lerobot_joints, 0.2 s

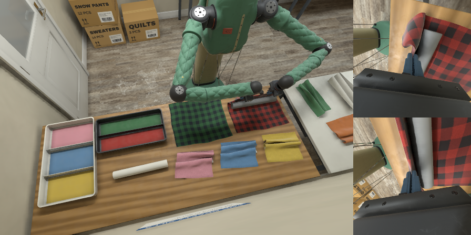R joints 75 29 -91 118 -92 89 -1, 544 26 81, -24 0 -97, 97 1 -24, 2. L joints 52 57 -65 127 82 -102 157, 543 245 82, -23 0 -97, 97 1 -23, 2. Torso joints 689. Base. Camera 1163 -615 1272, -42 9 -90, 20 98 1
{"right_j1.pos": 75.1, "right_j2.pos": 29.2, "right_j3.pos": -91.4, "right_j4.pos": 118.2, "right_j5.pos": -92.4, "right_j6.pos": 88.8, "right_j7.pos": -1.4, "right_grip.pos": 2, "left_j1.pos": 52.3, "left_j2.pos": 56.8, "left_j3.pos": -64.7, "left_j4.pos": 126.7, "left_j5.pos": 81.7, "left_j6.pos": -101.5, "left_j7.pos": 156.9, "left_grip.pos": 2, "t1.pos": 688.9, "forward.pos": 0.0, "left.pos": 0.0, "turn_left.pos": 0.0}

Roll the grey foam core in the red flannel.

{"right_j1.pos": 74.6, "right_j2.pos": 28.5, "right_j3.pos": -90.4, "right_j4.pos": 113.7, "right_j5.pos": -86.6, "right_j6.pos": 90.2, "right_j7.pos": -5.3, "right_grip.pos": 0, "left_j1.pos": 54.6, "left_j2.pos": 54.9, "left_j3.pos": -66.2, "left_j4.pos": 121.8, "left_j5.pos": 87.3, "left_j6.pos": -103.7, "left_j7.pos": 155.2, "left_grip.pos": 2, "t1.pos": 687.2, "forward.pos": 0.0, "left.pos": 0.0, "turn_left.pos": 0.0}
